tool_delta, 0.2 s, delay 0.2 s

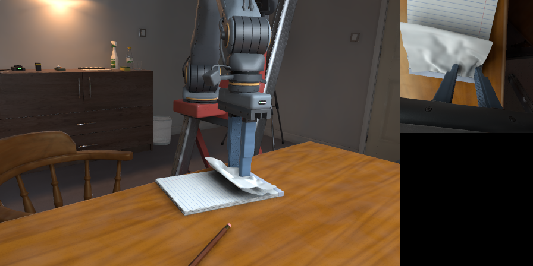R 92 243 679, 0 100 0, -45 0 90, 34. Camera 264, 1 24 97, 100 -3 0

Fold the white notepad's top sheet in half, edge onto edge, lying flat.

R500497509500500500497
